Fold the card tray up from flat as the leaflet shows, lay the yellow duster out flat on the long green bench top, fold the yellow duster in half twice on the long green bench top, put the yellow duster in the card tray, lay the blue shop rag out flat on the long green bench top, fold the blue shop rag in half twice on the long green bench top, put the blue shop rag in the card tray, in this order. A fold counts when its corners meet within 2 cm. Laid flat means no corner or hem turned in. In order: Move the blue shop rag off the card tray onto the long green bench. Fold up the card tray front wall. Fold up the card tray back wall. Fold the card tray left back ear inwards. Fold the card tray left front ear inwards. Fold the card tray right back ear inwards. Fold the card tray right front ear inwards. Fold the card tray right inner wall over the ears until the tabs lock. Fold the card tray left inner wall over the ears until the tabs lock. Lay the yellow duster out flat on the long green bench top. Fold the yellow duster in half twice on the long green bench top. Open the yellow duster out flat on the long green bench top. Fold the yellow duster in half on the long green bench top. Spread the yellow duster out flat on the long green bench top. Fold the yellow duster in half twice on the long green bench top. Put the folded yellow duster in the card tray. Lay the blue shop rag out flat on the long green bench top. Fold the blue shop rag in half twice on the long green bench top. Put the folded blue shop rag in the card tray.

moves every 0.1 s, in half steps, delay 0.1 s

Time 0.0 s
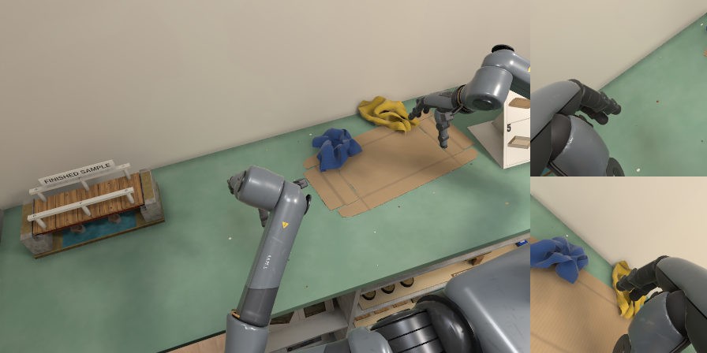C550 R593696447499600500460500592096t517487622i529606624m506607625r482607621e685675407 L480700395500600500537500407096t517513622i529394623m506393625r482393621e477696294

hold
E491499
E468495
E435490
E402485
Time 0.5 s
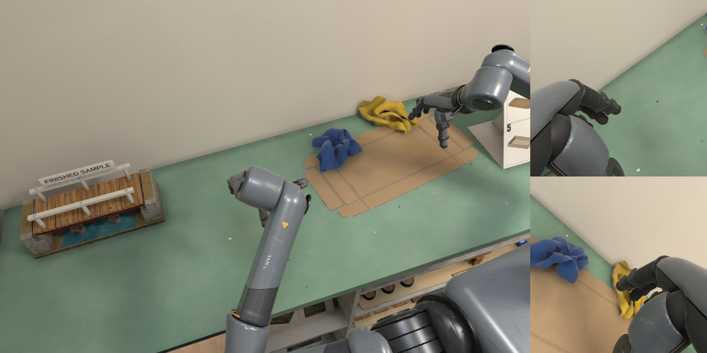C550 R593696447499600500460500592096t517487622i529606624m506607625r482607621e685675407 L480700395500600500537499407096t517513622i529394623m506393625r482393621e477696294

E377481
E366480
E370480
E388483
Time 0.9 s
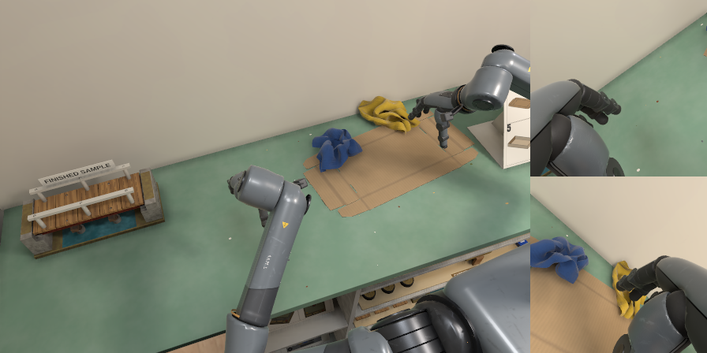C550 R593696447499600500460500592096t517487622i529606624m506607625r482607621e685675407 L480700395500600500537499407096t517513622i529394623m506393625r482393621e477696294

E419487
hold
hold
hold
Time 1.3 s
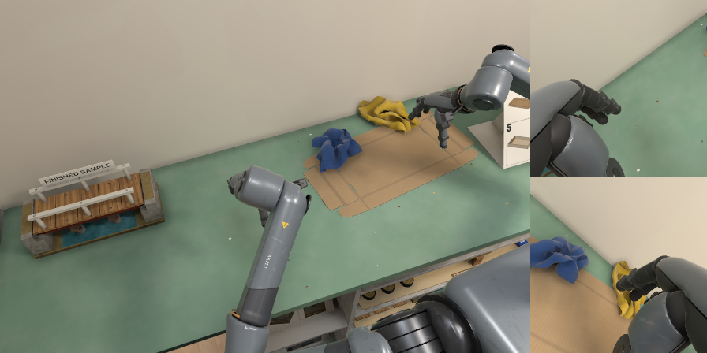C550 R593696447499600500460500592096t517487622i529606624m506607625r482607621e685675407 L480700395500600500537499407096t517513622i529394623m506393625r482393621e477696294

hold
hold
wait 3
R497502497499500503500
R488506491496498506500
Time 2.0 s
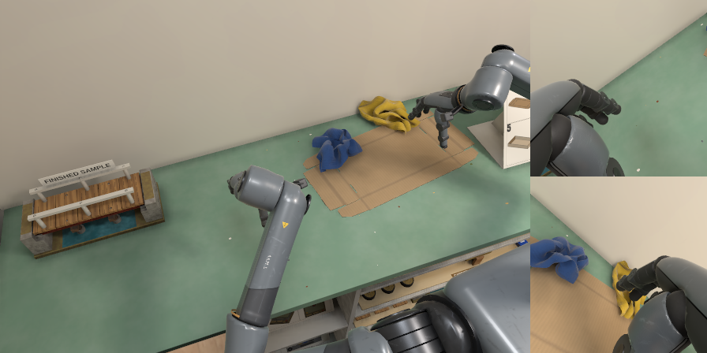C550 R593696447499600500460500592096t517487622i529606624m506607625r482607621e685675407 L480700395500600500537499407096t517513622i529394623m506393625r482393621e477696294

R481510483491498512500e501504497
R472512476486498520500e507504495
R465514468481498526500e508506493
R459514461476498529500e508512493
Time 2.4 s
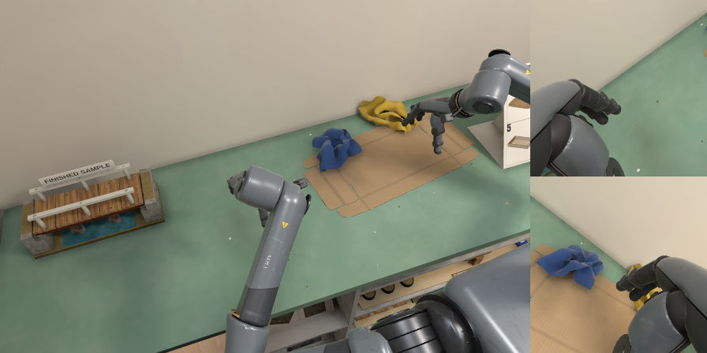C550 R587698442488599492459503591096t517487622i529606623m506607625r482607621e686676407 L480701395500600500537499407096t517513622i529394623m506393625r482393621e477696294

R452510453470498536500e509514490
R447508446464502542500e513516489
R444498443458506549500e514516487
R446486443450510551500e516520484
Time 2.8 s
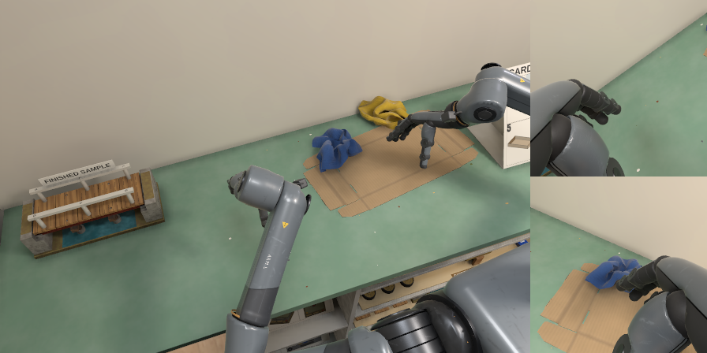C550 R576700431462587470457512589096t517487622i529606623m506607625r482607621e688679405 L480701395500600500537499407096t517513622i529394623m506393625r482393621e477696294

R447472446441514557500e516518484
R453462457434520559500e517520481
R459450474426526560500e517522481
R464432494418532563500e513524483 L500498500
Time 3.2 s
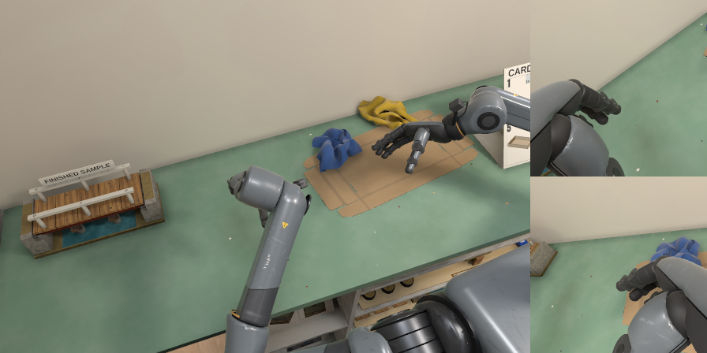C550 R563692419428545446458534584096t517487622i529606623m506607625r482607621e691683402 L480700395500600500537499407096t517513622i529394623m506393625r482393621e477696294

R471414519407538568500e505528485
R481402549396542572500e499532490
R497410582387544571500e493534492
R516434611380546569500
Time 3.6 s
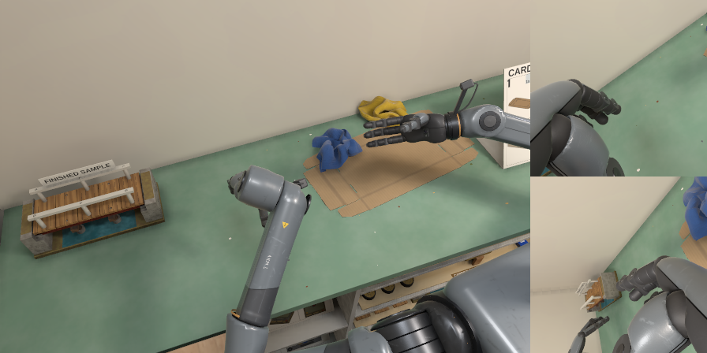C550 R557670426411468466454565560096t517487622i529606623m506607625r482607621e692688399 L480700395500600500537499407096t517513622i529394623m506393625r482393621e476696295

R534474634375550567500
R551522645372554564500e491534493
R563572643370558558500e493532492
R570624628369560550500
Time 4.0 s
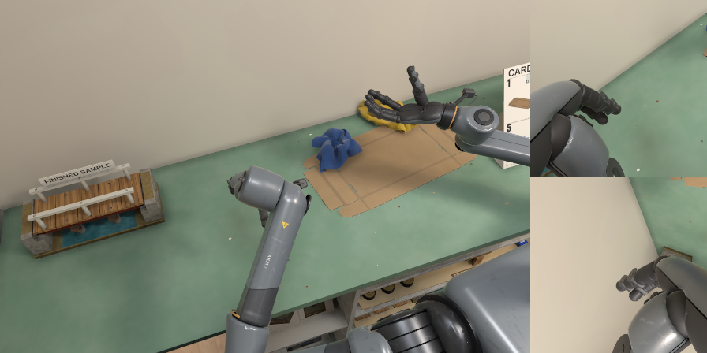C550 R566666458440435546432572513096t517487622i529606623m506607625r482607621e690696398 L480701395500600500537499407096t517513622i529394623m506393625r482393621e477696294

R574666597370562546500
R574686561373564542500
R568666531379566547500e483528493
R553606513394564554500e480516505
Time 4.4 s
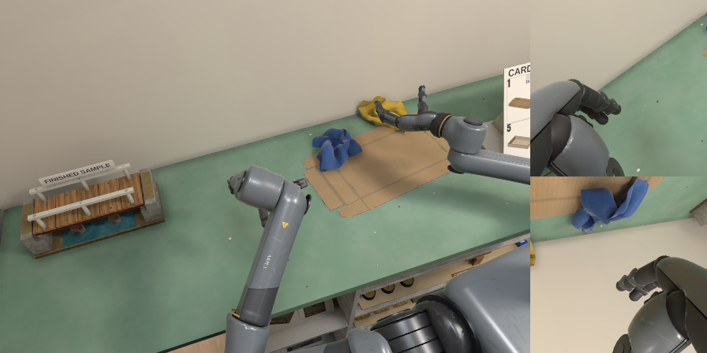C550 R583703479489498599411545491096t517487622i529606623m506607625r482607621e688703395 L480700395500600500537499407096t517513622i529394623m506393625r482393621e476696295

R537550504412560558500e481506511
R522522497424558556500e479504514
R513510489432554554500e479502514
R509508482437552550500e483502512
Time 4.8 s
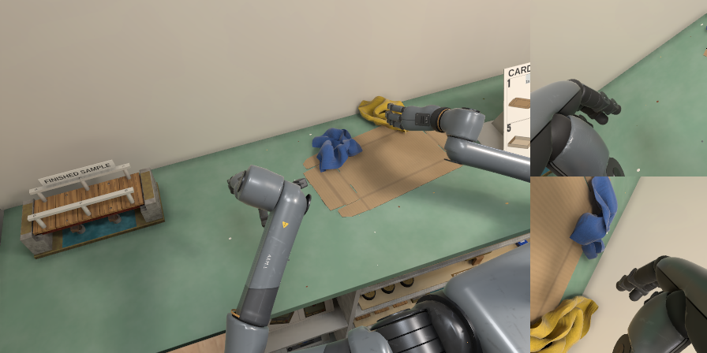C550 R592716479517560578402505518096t517487622i529606623m506607625r482607621e684705397 L480700395500600500537500407096t517513622i529394623m506393625r482393621e477696294

R505506479443548543500e484500510
R500502477447544537500e484500510
R500502475452540532500e484500510
R498500475457538528500
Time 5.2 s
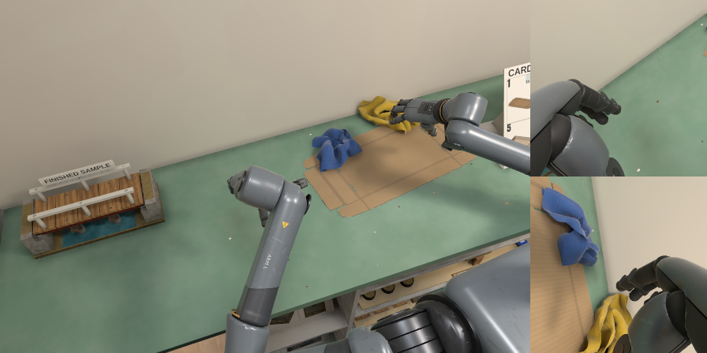C550 R593719473514591539415491552096t517487622i529606623m506607625r482607621e680705399 L480700395500600500537500407096t517513622i529394623m506393625r482393621e477696294

R496496476462532524500e488500508
R497494478466528518500
R498494482473524514500e492496507
R497496484478518510500
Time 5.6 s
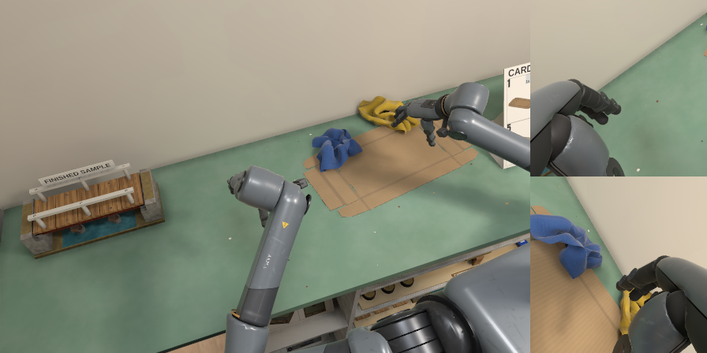C550 R592719467504599511431495572096t517487622i529606623m506607625r482607621e678706400 L480700395500600500537499407096t517513622i529394623m506393625r482393621e476696295

R498496488484512508500
R497498492489508506500
hold
hold
